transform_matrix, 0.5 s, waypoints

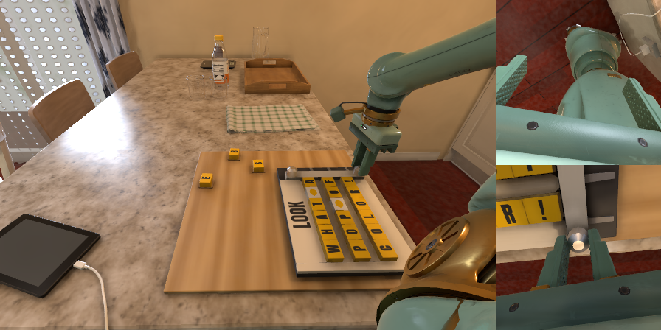R 294 -584 60, 1 1 -100, 80 -60 0, 23. L 320 189 315, 0 0 -100, 0 -100 0, 110. Base. Head -45 36. Camera 154 -62 405, 57 -57 -59, -71 -71 0
right matrix: 0.603 0.797 0.011 0.294 0.797 -0.603 0.008 -0.584 0.013 0.004 -1.000 0.060; gripper: 0.023
left matrix: 1.000 0.000 -0.001 0.320 0.000 -1.000 0.002 0.189 -0.001 -0.002 -1.000 0.315; gripper: 0.110
base: 0.000 0.000 0.000
head: -0.785 0.628

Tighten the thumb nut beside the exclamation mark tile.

right matrix: 0.676 0.737 0.010 0.294 0.736 -0.676 0.008 -0.584 0.012 0.002 -1.000 0.060; gripper: 0.000
left matrix: 1.000 0.000 -0.002 0.320 0.000 -1.000 0.002 0.189 -0.002 -0.002 -1.000 0.315
